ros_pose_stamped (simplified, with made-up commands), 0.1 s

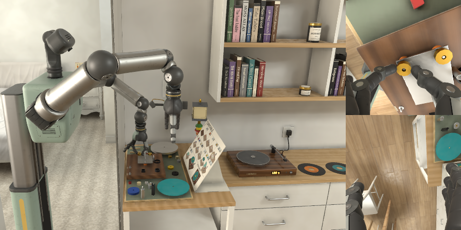R 571 -198 453, 0 0 -100, 0 100 0, 126, tips 0 -75 145, 23 74 147, 0 74 147, -23 74 147. L 395 414 77, -5 2 -100, 93 -36 -5, 22, tips 0 21 145, 23 -90 139, 0 -18 146, -23 -90 139. Base. Camera 519 -1475 954, 4 95 -32, 100 -3 2
right_pose: {position: {x: 0.5709, y: -0.1985, z: 0.4529}, orientation: {x: 0.000, y: -1.000, z: 0.001, w: 0.001}}
right_gripper: {position: 0.1261}
right_thumb: {thumb_x: 0.0000, thumb_y: -0.0753, thumb_z: 0.1451}
right_index: {index_x: 0.0230, index_y: 0.0736, index_z: 0.1467}
right_middle: {middle_x: 0.0000, middle_y: 0.0736, middle_z: 0.1467}
right_ring: {ring_x: -0.0230, ring_y: 0.0736, ring_z: 0.1467}
left_pose: {position: {x: 0.3948, y: 0.4135, z: 0.0775}, orientation: {x: -0.824, y: -0.566, z: 0.015, w: 0.020}}
left_gripper: {position: 0.0215}
left_thumb: {thumb_x: 0.0000, thumb_y: 0.0214, thumb_z: 0.1446}
left_index: {index_x: 0.0230, index_y: -0.0904, index_z: 0.1387}
left_middle: {middle_x: 0.0000, middle_y: -0.0178, middle_z: 0.1458}
left_ring: {ring_x: -0.0230, ring_y: -0.0899, ring_z: 0.1391}
base: {forward: 0.0000, left: 0.0000, turn_left: 0.000}

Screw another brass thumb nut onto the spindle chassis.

right_pose: {position: {x: 0.5708, y: -0.1982, z: 0.4529}, orientation: {x: 0.000, y: -1.000, z: 0.001, w: 0.001}}
left_pose: {position: {x: 0.3945, y: 0.4127, z: 0.0774}, orientation: {x: -0.675, y: -0.737, z: 0.019, w: 0.016}}
left_gripper: {position: 0.0229}
left_thumb: {thumb_x: 0.0000, thumb_y: 0.0220, thumb_z: 0.1447}
left_index: {index_x: 0.0230, index_y: -0.0910, index_z: 0.1382}
left_middle: {middle_x: 0.0000, middle_y: -0.0189, middle_z: 0.1458}
left_ring: {ring_x: -0.0230, ring_y: -0.0906, ring_z: 0.1386}
base: {forward: -0.0001, left: 0.0000, turn_left: 0.000}
